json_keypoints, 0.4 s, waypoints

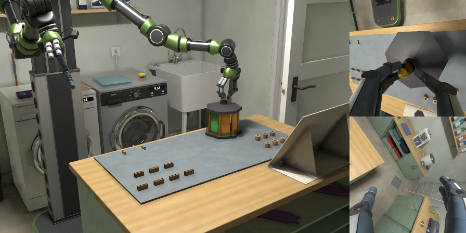R 846 -223 1348, 80 -4 -59, 53 -41 74, 126, tips 0 -75 146, 12 74 147, -12 74 147. L 552 652 1061, -3 -32 -95, 10 94 -32, 24, tips 0 22 145, 12 -20 147, -12 -18 148. Base. Camera 1947 -536 1573, -80 51 -32, 54 84 -2
{"right": {"points": [749.2, -218.4, 1419.1, 807.2, -192.9, 1293.7, 884.2, -253.4, 1402.1], "thumb": [0.0, -74.9, 145.6], "index": [11.5, 73.7, 146.7], "middle": [-11.5, 73.7, 146.7]}, "left": {"points": [555.7, 691.1, 1174.1, 554.4, 672.9, 1053.5, 549.9, 631.9, 1067.6], "thumb": [0.0, 21.8, 145.1], "index": [11.5, -20.2, 146.8], "middle": [-11.5, -17.7, 147.9]}, "base": [0.0, 0.0, 0.000]}

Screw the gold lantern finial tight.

{"right": {"points": [749.1, -218.1, 1419.3, 807.0, -192.6, 1293.8, 884.0, -253.1, 1402.2], "index": [11.5, 73.6, 146.8], "middle": [-11.5, 73.6, 146.8]}, "left": {"points": [518.6, 677.7, 1172.8, 526.8, 669.5, 1049.8, 564.4, 628.7, 1069.1], "thumb": [0.0, 27.6, 145.0], "index": [11.5, -28.1, 146.3], "middle": [-11.5, -28.3, 146.2]}, "base": [0.1, 0.0, 0.000]}
